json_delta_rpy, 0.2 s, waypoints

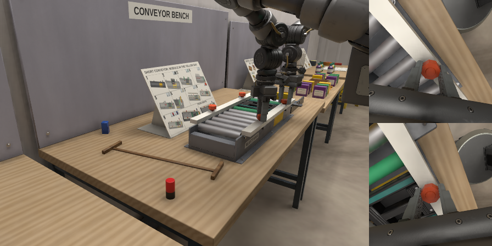R 420 -228 933, 0 0 -100, -99 15 0, 30. L 389 71 934, 0 1 -100, -72 70 0, 30. Base. Camera 6 923 1214, 63 -70 -33, -74 -67 1

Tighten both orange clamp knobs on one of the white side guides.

{"right": {"position": {"x": 0.1, "y": -0.1, "z": 0.1}, "rotation": {"roll": 0.0, "pitch": 0.0, "yaw": -19.5}, "grip": 0.01}, "left": {"position": {"x": 0.1, "y": -1.4, "z": 0.0}, "rotation": {"roll": -0.3, "pitch": -0.1, "yaw": -0.3}, "grip": 0.01}, "base": {"forward": 0.1, "left": 0.0, "turn_left": 0.0}}
